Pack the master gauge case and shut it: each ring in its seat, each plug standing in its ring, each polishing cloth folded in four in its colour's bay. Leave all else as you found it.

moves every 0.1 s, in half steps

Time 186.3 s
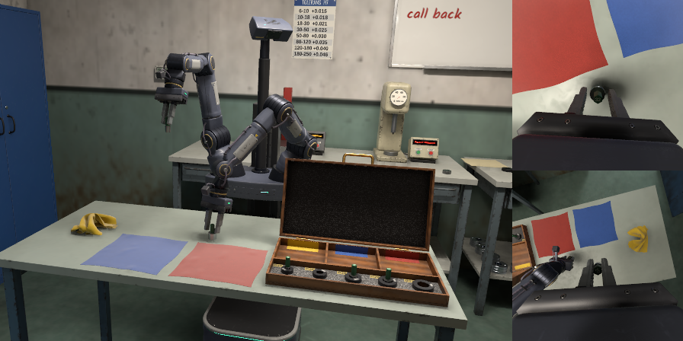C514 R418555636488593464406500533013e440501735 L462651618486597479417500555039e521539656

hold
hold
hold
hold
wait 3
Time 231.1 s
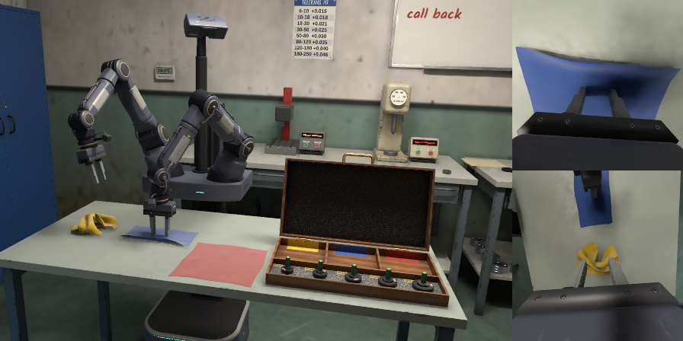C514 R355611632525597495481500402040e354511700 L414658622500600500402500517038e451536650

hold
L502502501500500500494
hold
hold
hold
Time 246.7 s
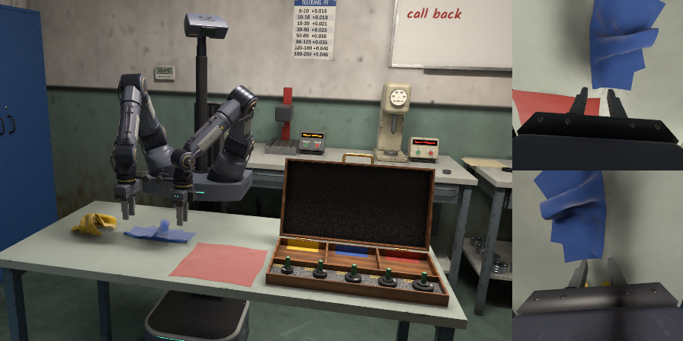C514 R386640619503600500481500402036e379523672 L438640610497600500519501598036e487532646

R503532557499500494500 L515532554501500506500
R501530555499500494500 L515532554501500506500
R501530555499500494494 L519534553501500506496
R501530547499498494500 L514532544
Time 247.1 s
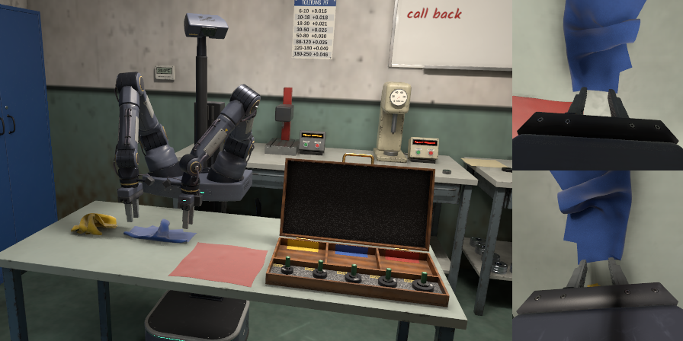C514 R386646629506600499481500402039e376522674 L440647619494600501519500598039e489531647

R501532539 L511530537501500504500
R500528527500500498504 L506528523
R502526516 L503526514500500502505
R501522506 L499522504
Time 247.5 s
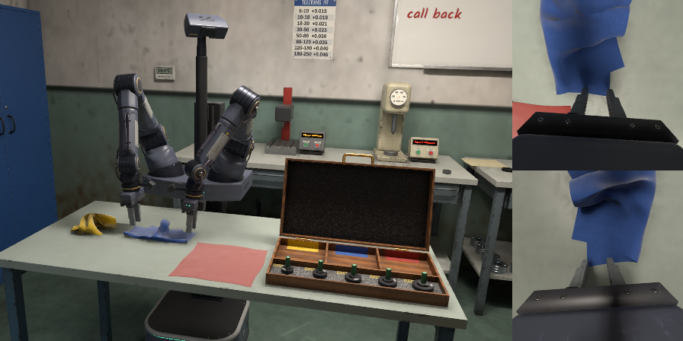C514 R387652636508600498482500402033e374524672 L442653625491600501519500598034e489532646

R500520502 L499518502
R498516500 L500516502
R499514502 L500514502
R500510502 L500508502
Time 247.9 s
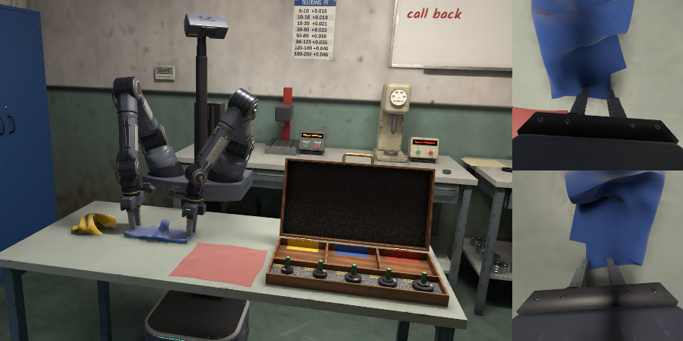C514 R386657636508600498481500402033e374527669 L442657625491600501519500598034e487535644

R500506502 L500504502
hold
hold
R500500500500500500493 L500502502500500500493
hold
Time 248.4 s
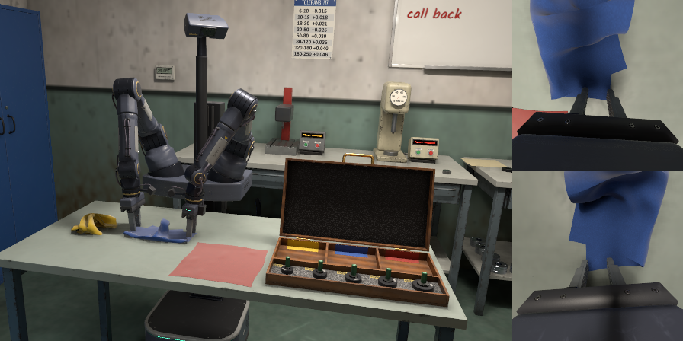C514 R387658636508600498481500402033e374527669 L442658625491600501519500598034e487535644

hold
R500500502500500500504 L500502502500500500504
hold
hold
R499500502500500500495 L500502502500500500494
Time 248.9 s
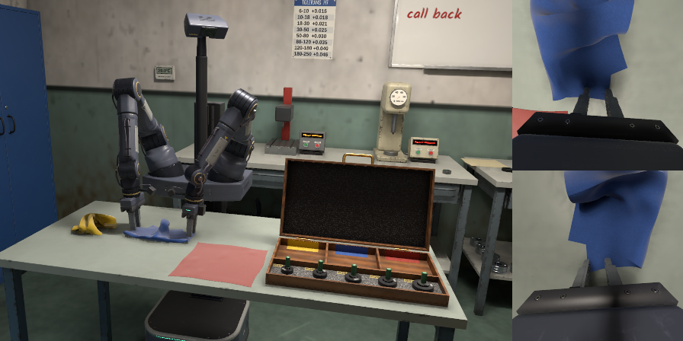C514 R387658636508600499481500402027e374527668 L442658625491600501519500598028e487535644

hold
hold
hold
hold
hold
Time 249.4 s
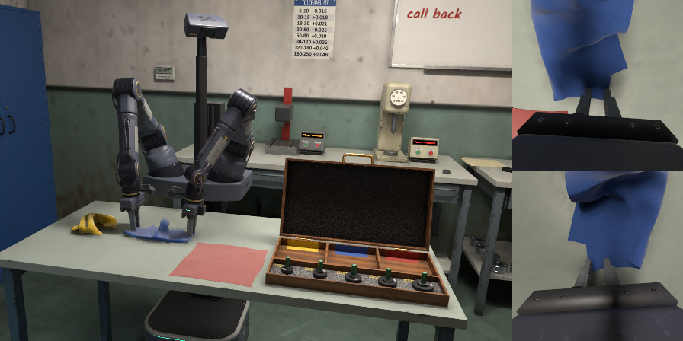C514 R386658636508600499482500402022e374527669 L442658625491600501519500598022e487535644

R500500500500500500494 L500502502500500500494
hold
hold
R500500502
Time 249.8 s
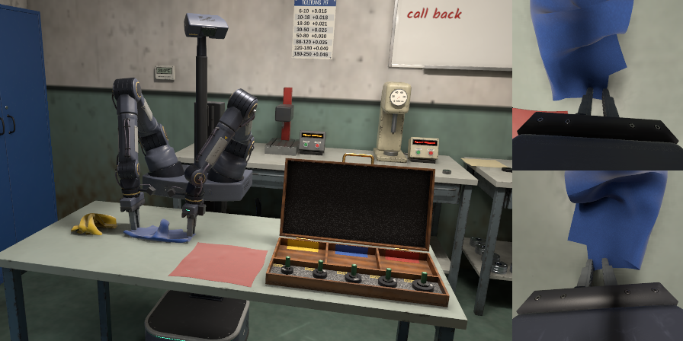C514 R386658636508600499482500402016e374528668 L442658625491600501519500598017e487535644

R500500502500500500494 L500502502500500500493
hold
hold
hold
R500500502500500500496 L500502502500500500497
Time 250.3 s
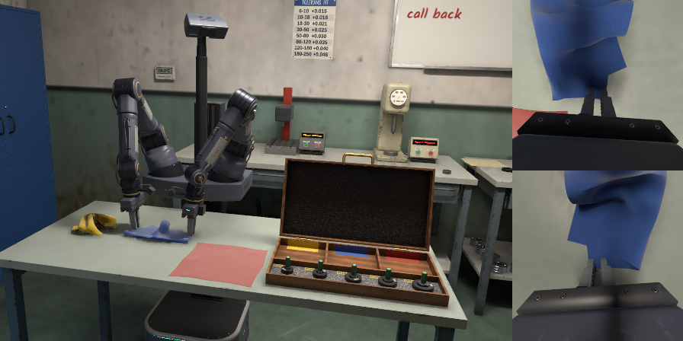C514 R386658636508600499481500402011e374527668 L442658625491600501519500598011e487535644

hold
hold
hold
L500502502500500500495
hold
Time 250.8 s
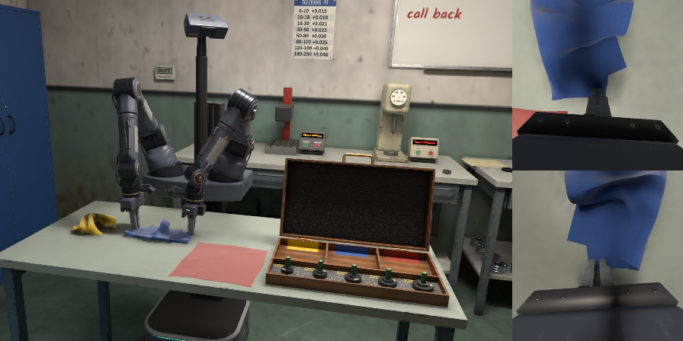C514 R386657636508600499481501402007e374527668 L442658625491600501519500598000e487535644

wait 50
R500500502500500500523 L502502501500500500530
hold
hold
hold
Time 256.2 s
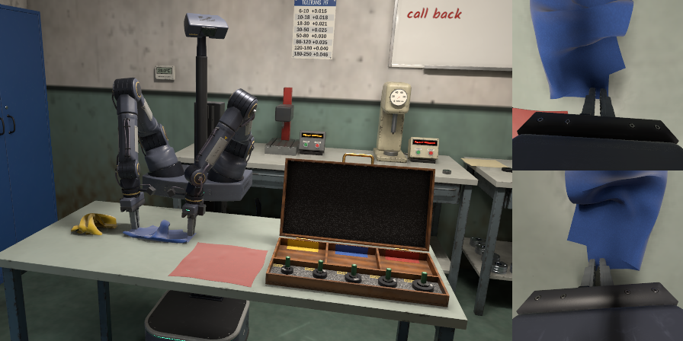C514 R386657636508600499481501402013e374527668 L442658625491600501519500598015e487535644

hold
hold
R500498502500500500512 L500500502500500500513
R500494502 L500496502
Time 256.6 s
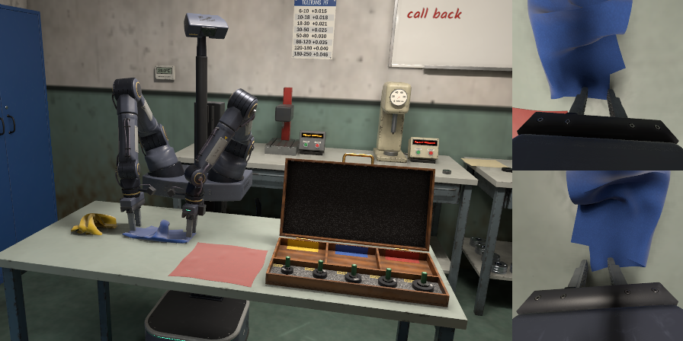C514 R387657636508600499481501402042e374527669 L442658625492600501519500598042e487535644

R500492498499500504500 L501492498499500496500
R498492490501500514500 L504490491497500486500
R500494490504500516500e561500496 L505492488496500484500
R501496494502500510500e540502497 L503496493498500490500
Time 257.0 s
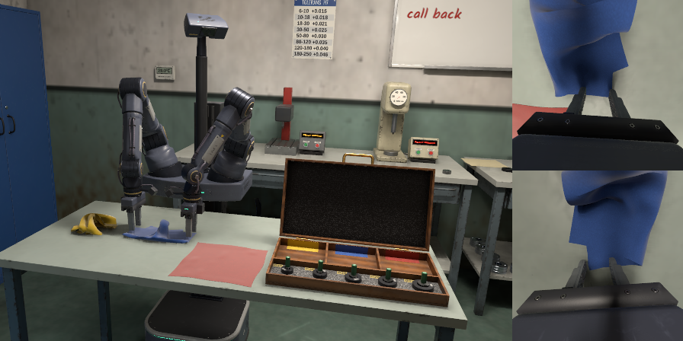C514 R386656634501600500481501402042e381527669 L443656624498600500519500598042e483534645

hold
hold
R499498502
R498500500 L500500502
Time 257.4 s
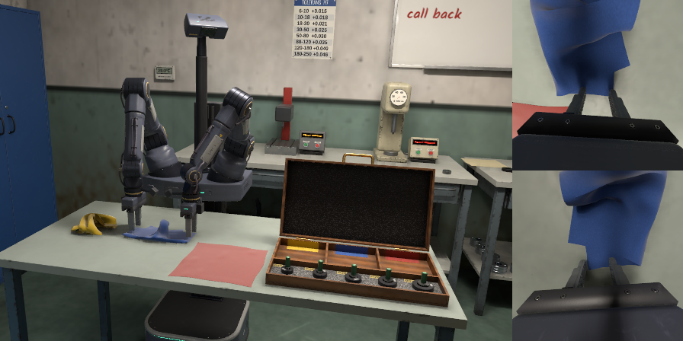C514 R386656634500600500481501402042e383527669 L443656623500600500519500598042e483533645

R497504497 L499504502
R496506493 L499508502
R496506493 L498510500
R497506495 L500508502
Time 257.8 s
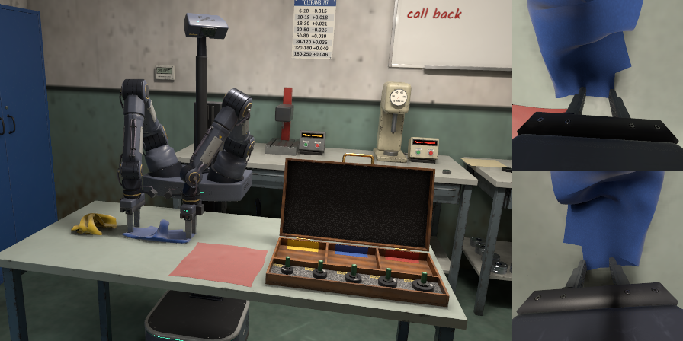C514 R385657633500600501481501402042e382528668 L443658623499600500519500598042e482534644

R500506498 L501504504
R500506500 L501506504
hold
hold
R500504502500500500493 L501506504501500498493
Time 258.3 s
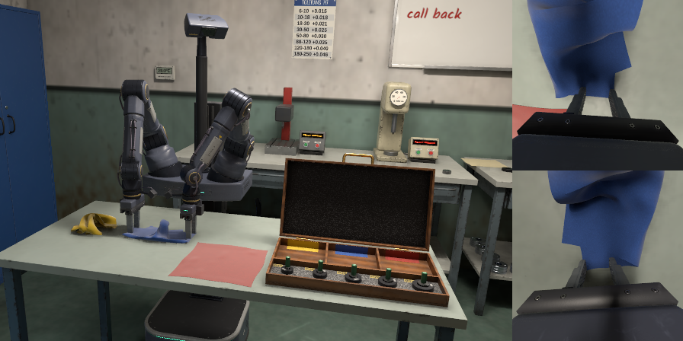C514 R385658632500600500481500402042e382529667 L443658623499600499519501598042e482534644

hold
hold
R500504502500500500504 L501506504500502500504
hold
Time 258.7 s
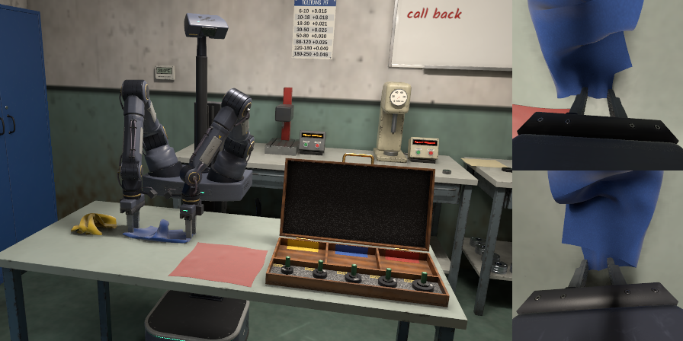C514 R385658632500600500481500402035e382529667 L443658623500600499519501598036e481534644

hold
R500504502500500500495 L501506504502500500495
hold
L501506504500500500494
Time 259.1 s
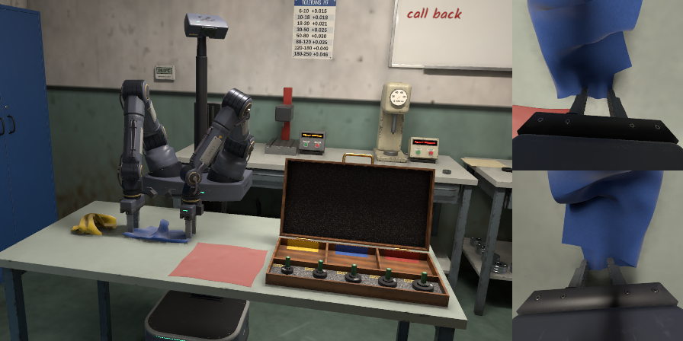C514 R385658632500600500481500402035e382529667 L443658623499600499519501598036e482535644

hold
hold
hold
R501504504500500500494 L501506504502500500495
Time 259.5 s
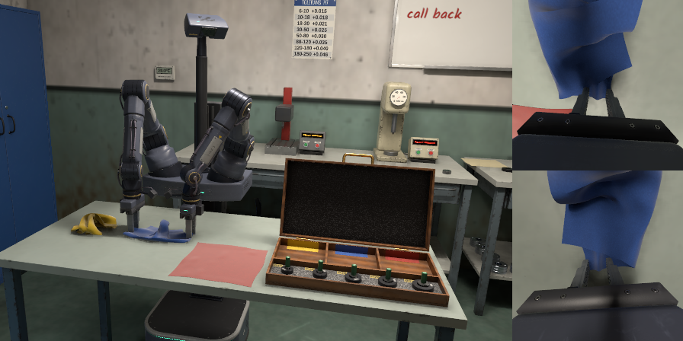C514 R385658632500600500481500402031e382529667 L443658623499600499519501598031e482534644

hold
R500504502500500500495 L501506504501500498494
hold
R499504502500500500494 L503506505500500500494
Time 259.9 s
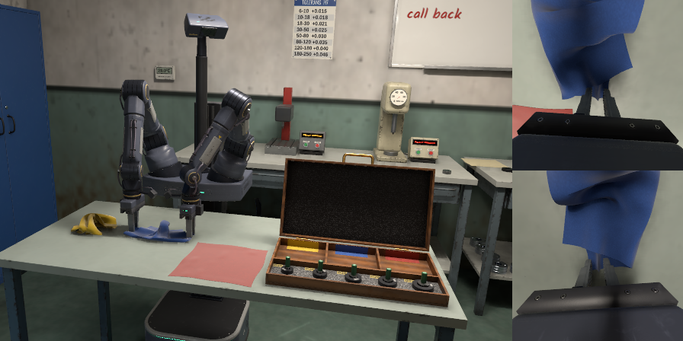C514 R386658632500600500481500402020e383529667 L443658623500600499519501598020e481535644

hold
R499504504500500500495 L503506505502500500495
hold
hold
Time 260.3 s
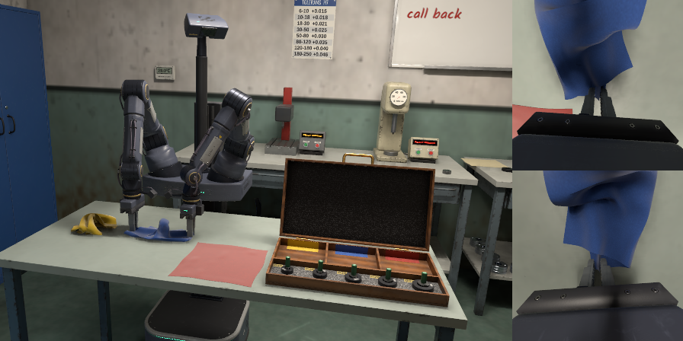C514 R385658632500600500481500402010e382529667 L443658623499600499519501598010e482534644

R501504504502500500496 L501506506501500498497
hold
R501504504500500500503
R501504504500500500495 L501506506502500500495
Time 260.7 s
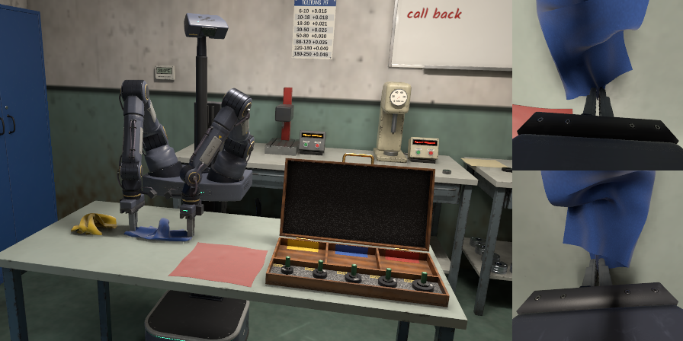C514 R385658632500600500481500402004e382529667 L443658623500600499519501598005e482534644

hold
hold
hold
hold
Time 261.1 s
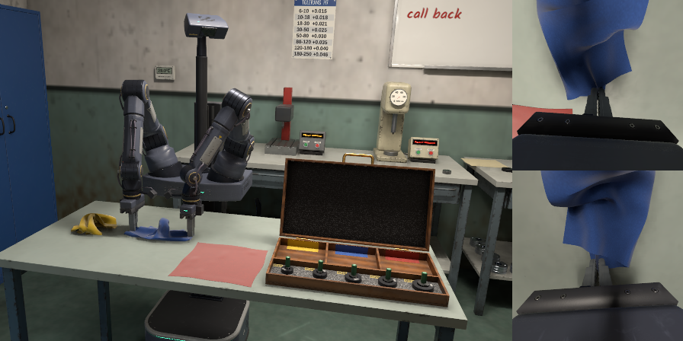C514 R385658632500600500481500402002e382529667 L443658623499600499519501598002e482535644

hold
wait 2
R500494508 L502496501
R501484512 L501484498
R500472510 L499472496
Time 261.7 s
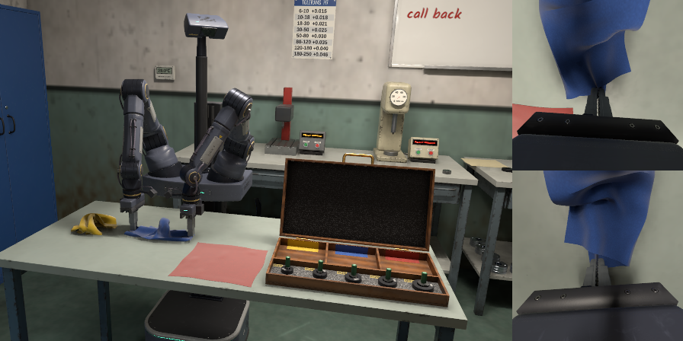C514 R385657633500600501481501402002e382528668 L443657623500600500519500598002e483534645

R499464506 L500464500
R499462504 L500464502
R499464502 L500464502
R499464502 L500464502
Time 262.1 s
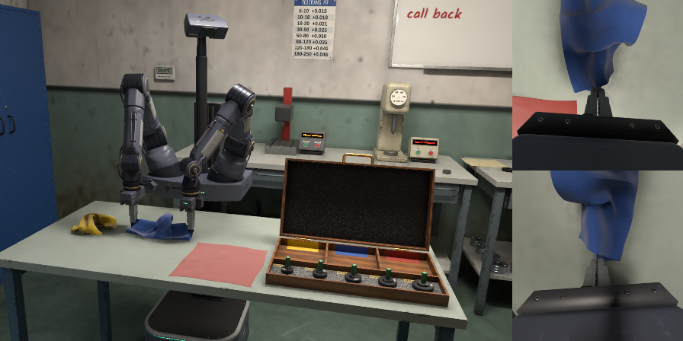C514 R385649634500600500481501402002e381522673 L443649622500600500519500598002e485530648

R500464500 L500464500500502500500
R500460498500502500500 L497460495500504500500
R499452496500506500500 L495454487500506500500
R494444493500510500500 L491448480500508500500
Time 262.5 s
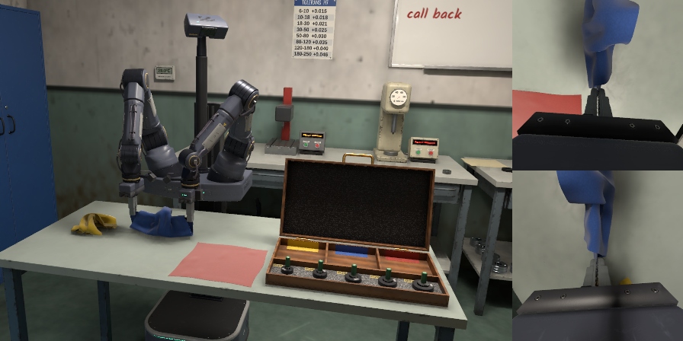C514 R385641633500600500479501402002e380518678 L442641621500600500521500598002e488527651

R492442494500512500500 L489442472500510500500
R492440492500512500500 L486438466500512500500
R492440492500512500500 L486440466500514500500
R494440491500512502500e504480528 L488440468498514500500
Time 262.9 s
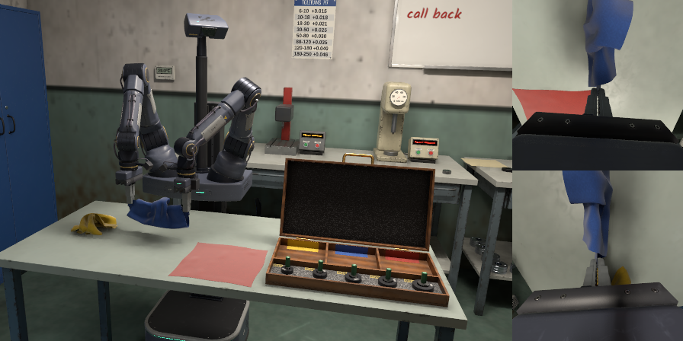C514 R384628631501600500471500404002e378513685 L440629614500600500529500596002e490525653

R494442491500514502500e506484525 L491442469498512499500
R496440491500514500500e502486524 L488440468500512500500
R494438491500514500500 L484438467500514500500
R494440493500514500500 L482440467500514500500
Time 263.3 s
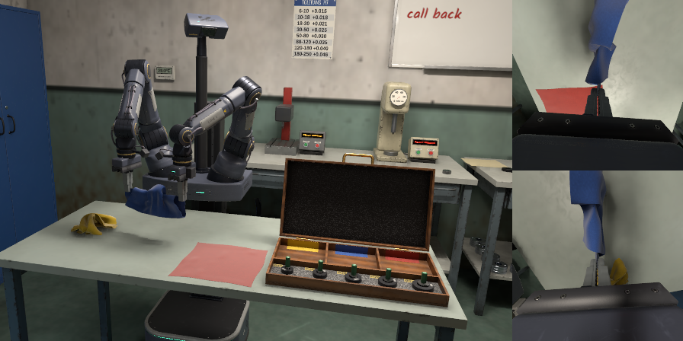C514 R382616629500600500462500407002e379509691 L437617607500600500538500592002e490524654

R495444497500514500500 L480444468500516500500
R498452509500520500500 L477452471500520500500
R498458519500526500500 L473458471500526500500
R500466527500530500500 L469466474498528499500
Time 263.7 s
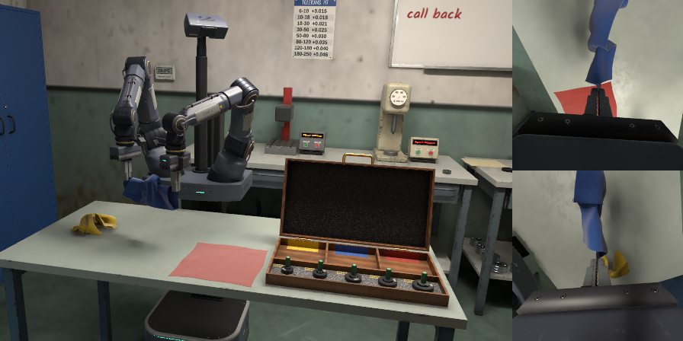C514 R382606630500600500449500414002e378506697 L433606600500600500551500586002e487525652

R501470529500532500500 L464470478498532500500
R503472530500534500500 L462472480500534500500
R503474530500532500500 L462472480500534500500
R507472529502532500500 L459470481500534500500
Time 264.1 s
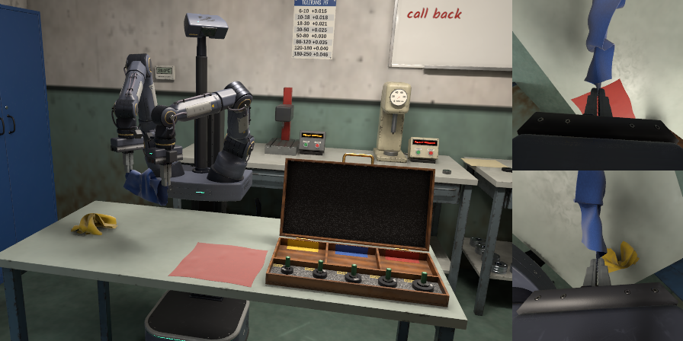C514 R382600635500600500431500428002e377504705 L425600595500600500570500572002e481529648

R508472527502532500500 L461472484498532500500
R509476520500528502500 L466478487498526500500
R508482517500520502500 L475484491500518500500
R504490509500510500500 L487492497500510500500
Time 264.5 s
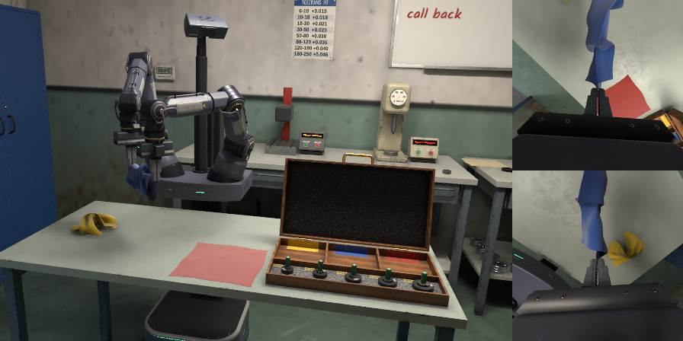C514 R384595640500600500418500443002e377502710 L418596592500600500582500557002e474533646

R501496504
L500498502
hold
hold
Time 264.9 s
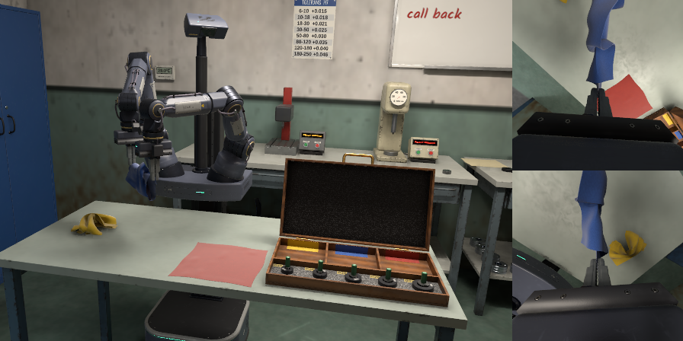C514 R384595640500600500417500444002e376502710 L417596592500600500583500556002e474533646

hold
hold
hold
hold
